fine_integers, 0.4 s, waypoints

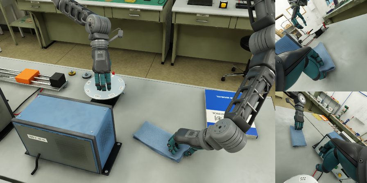R 381 -176 168, 0 0 -100, 92 39 0, 29, tips 15 25 124, 21 69 125, 4 69 125, -12 69 121. L 487 147 18, -4 -12 -99, 31 94 -12, 23, tips 15 -27 125, 21 -65 126, 4 -66 125, -13 -66 122. Base. Camera 1004 160 680, -74 -25 -62, -31 95 -2
38134,-17626,16762,-17282,-26206,-7,2935,1476,2461,12430,2134,6897,12549,421,6895,12508,-1249,6944,12149,48747,14705,1765,-4852,-30730,1905,2337,1523,-2701,12457,2130,-6488,12576,396,-6590,12523,-1284,-6618,12196,0,0,0

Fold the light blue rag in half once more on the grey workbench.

38092,-17692,16771,-17282,-26206,3,2947,1468,2472,12430,2137,6891,12550,430,6847,12505,-1208,6930,12112,48364,13891,1493,-4859,-30712,1974,1007,1497,-3390,12455,2129,-5641,12565,408,-5866,12500,-1282,-5682,12197,0,-14,3
